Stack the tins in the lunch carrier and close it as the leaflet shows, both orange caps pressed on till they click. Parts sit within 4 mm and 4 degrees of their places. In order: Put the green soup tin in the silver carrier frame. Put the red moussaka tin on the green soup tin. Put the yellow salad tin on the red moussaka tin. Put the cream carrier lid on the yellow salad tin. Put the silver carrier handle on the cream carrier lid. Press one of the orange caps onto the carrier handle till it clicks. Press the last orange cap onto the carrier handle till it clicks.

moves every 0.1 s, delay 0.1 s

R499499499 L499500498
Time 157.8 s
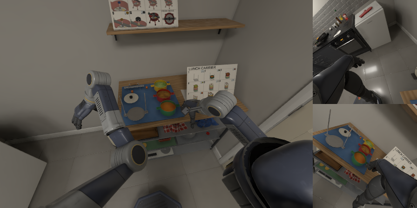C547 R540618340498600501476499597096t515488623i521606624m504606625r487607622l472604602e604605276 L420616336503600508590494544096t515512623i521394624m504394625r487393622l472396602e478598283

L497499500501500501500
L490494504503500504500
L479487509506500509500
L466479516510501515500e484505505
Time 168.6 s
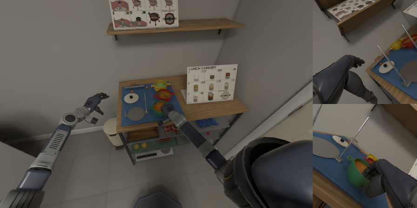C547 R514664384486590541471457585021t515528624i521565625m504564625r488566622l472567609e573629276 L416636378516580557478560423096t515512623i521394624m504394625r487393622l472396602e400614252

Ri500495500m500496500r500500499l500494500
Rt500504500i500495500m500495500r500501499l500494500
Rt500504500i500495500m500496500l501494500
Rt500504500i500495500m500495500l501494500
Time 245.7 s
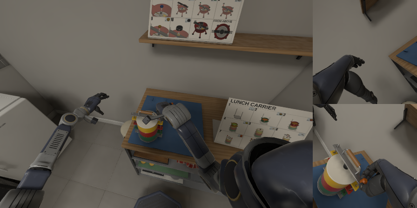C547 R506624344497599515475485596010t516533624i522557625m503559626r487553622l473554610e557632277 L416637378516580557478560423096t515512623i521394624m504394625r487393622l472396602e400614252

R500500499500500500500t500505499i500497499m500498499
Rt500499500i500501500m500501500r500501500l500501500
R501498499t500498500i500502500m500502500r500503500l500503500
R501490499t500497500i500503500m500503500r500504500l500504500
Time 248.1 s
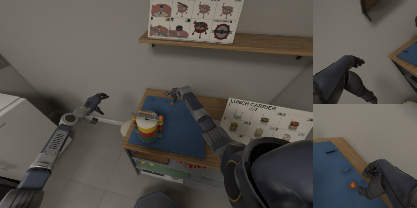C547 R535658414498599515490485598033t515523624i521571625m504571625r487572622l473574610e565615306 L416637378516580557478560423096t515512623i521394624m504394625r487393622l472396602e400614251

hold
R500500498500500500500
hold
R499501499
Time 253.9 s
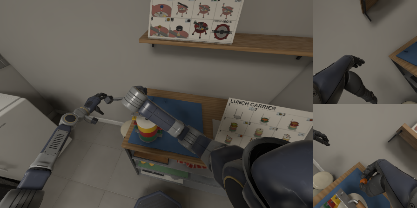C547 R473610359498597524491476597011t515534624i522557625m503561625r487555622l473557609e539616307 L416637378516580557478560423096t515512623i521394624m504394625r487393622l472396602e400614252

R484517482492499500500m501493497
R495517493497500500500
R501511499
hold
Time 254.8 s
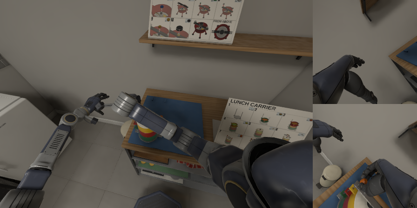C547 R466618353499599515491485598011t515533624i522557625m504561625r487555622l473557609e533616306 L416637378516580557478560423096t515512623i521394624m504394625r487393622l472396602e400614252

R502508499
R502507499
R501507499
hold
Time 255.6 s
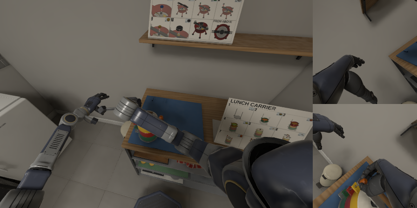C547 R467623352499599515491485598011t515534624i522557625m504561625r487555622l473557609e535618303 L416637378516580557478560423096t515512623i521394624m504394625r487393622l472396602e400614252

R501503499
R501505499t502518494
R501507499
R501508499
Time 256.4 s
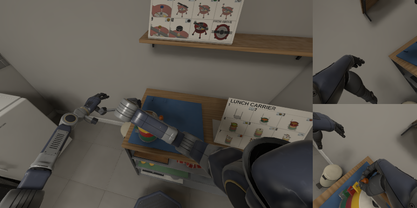C546 R466625353498599515490485598008t516536623i522555625m504562625r487555622l473557609e535619303 L416637379516580557478560423096t515512623i521394624m504394625r487393622l472396602e400614252

R502497499
hold
R502498499500500500500t500515495m501489495
hold
Rt500517494i498491496m500487494r500499500l499499500
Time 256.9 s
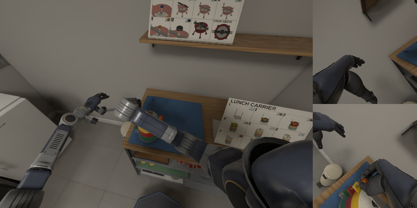C547 R467624352499599514490486599008t516535624i522555625m505562625r487554622l473557609e535619303 L416637378516580557478560423096t515512623i521394624m504394625r487393622l472396602e400614252

R502497499
R502496499
R503495499
Rt500517494i500492497
R503496499
hold
Rt500512496i499494498m501490496
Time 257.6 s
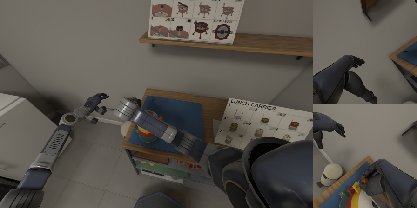C547 R467624352499599514490486599008t516535624i521555625m503562625r487554622l472556609e535619303 L416637378516580557478560423096t515512623i521394624m504394625r487393622l472396602e400614251

R502498499t500504499i500498499m501496499
R501499499500500500500t500499500i500501500m500501500r500501500l500501500
R501499499t500498500i500502500m500502500r500503500l500503500
R501498499t500497500i500503500m500503500r500504500l500504500
R502491500t500496500i500504500m500503500r500505500l500505500
R503482500501500500500t500490500i500513500m500509499r500512500l498514500
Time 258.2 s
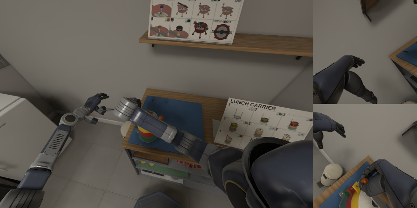C547 R466624352499599514490486599014t516533624i521558625m503565626r487556622l472558609e534619303 L416637378516580557478560423096t515512623i521394624m504394625r487393622l472396602e400614252

R505472502502499501500i499513500m500506499l498513500
R509465505503498501500t499494500i500508500r500509500l500509500e500487516
R516462511506496501500i500502500m501500500r500506500l502504500e507488516
R522464516509494502500e515493510
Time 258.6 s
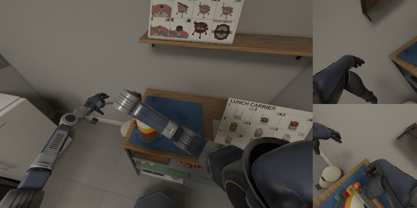C546 R468613354498599516489483598033t516524624i521571625m503572625r487568622l471572609e534614308 L416637378516580557478560423096t515512623i521394624m504394625r487393622l472396602e400614252

R528469519510493503500e524500504
R533477521511492503500
R534491521511492502500
R531502519510493502500
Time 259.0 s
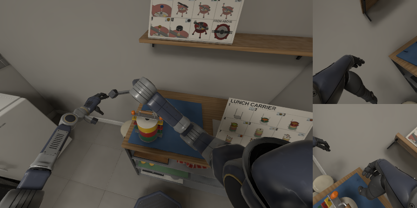C547 R477600362493596528481471594033t515523624i521571625m504571625r487572622l473574609e543614310 L416637378516580557478560423096t515512623i521394624m504394625r487393622l472396602e400614252

R521509513507496502500
R512511506504498501500
R504507501
R501502500
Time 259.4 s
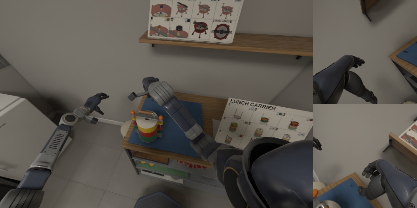C547 R488601369488591539474459587033t515523624i521571625m504571625r487572622l473574609e552621301 L416636378516580557478560423096t515512623i521394624m504394625r487393622l472396602e399614252

hold
hold
hold
hold
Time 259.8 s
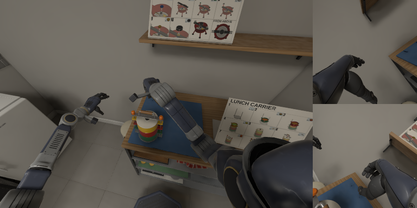C547 R489603370488591540473458587033t515523624i521571625m504571625r487572622l473574609e553621301 L416637378516580557478560423096t515512623i521394624m504394625r487393622l472396602e400614252

hold
hold
hold
hold
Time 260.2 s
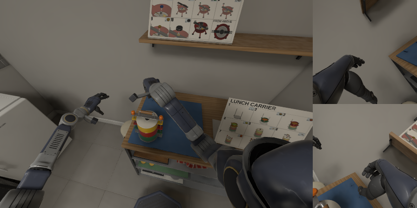C547 R489603370488591540473458587033t515523624i521571625m504571625r487572622l473574609e553621301 L416637378516580557478560423096t515512623i521394624m504394625r487393622l472396602e400614252

hold
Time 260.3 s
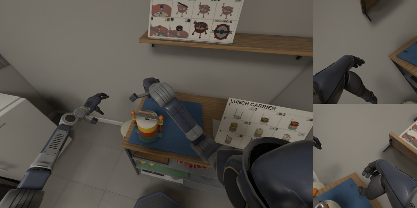C547 R489603370488591540473458587033t515523624i521571625m504571625r487572622l473574609e553621301 L416637378516580557478560423096t515512623i521394624m504394625r487393622l472396602e400614252

hold
hold
hold
hold
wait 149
done
